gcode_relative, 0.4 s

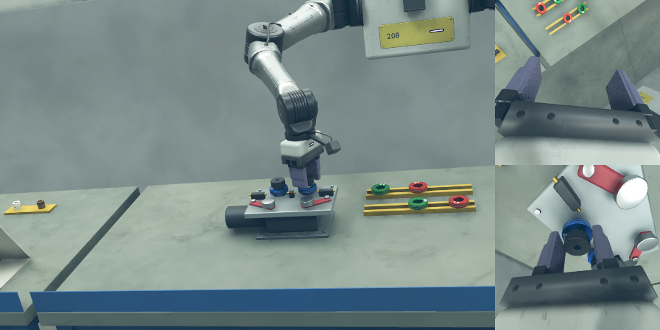R 676 -267 113, 0 0 -100, 89 -46 0, 41. L 475 154 477, 20 -47 -86, -65 -72 25, 94. Camera 2086 7 710, -90 -26 -35, -22 96 -16

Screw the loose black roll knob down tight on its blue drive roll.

T1 G91 G1 X0.0 Y-0.4 Z0.3 A0.2 B0.0 C47.7 S40.9
